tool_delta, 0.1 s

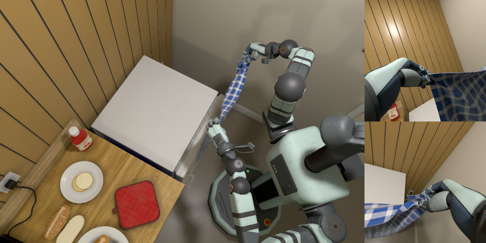R 325 987 712, -32 94 -12, -47 -5 88, 0, tips 12 36 103, 18 48 105, 3 48 105, -11 44 103. L 173 980 417, -2 59 81, 63 63 -45, 0, tips 12 -40 104, 21 -44 106, 4 -37 104, -11 -38 102. Camera 1417, 4 92 39, 100 -5 0

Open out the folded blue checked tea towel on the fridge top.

R477491497498499509500t503514494i499490496m500495498r500500499 L518513502496503502501t503482492i495515493m500503498r500499500
